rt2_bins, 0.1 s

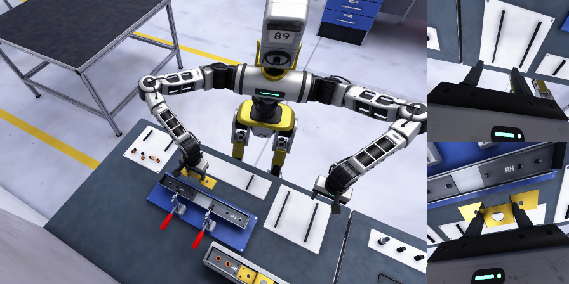R 413 -242 123, -1 0 -100, -26 -97 1, 60. L 434 261 172, 0 1 -100, -25 -97 0, 61. Base. Camera 855 -2 1067, -54 -18 -82, -25 97 -5

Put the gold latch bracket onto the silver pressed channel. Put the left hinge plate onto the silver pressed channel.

0 141 137 125 128 128 128 140 128 128 128 128 128 128 114 128 128 128
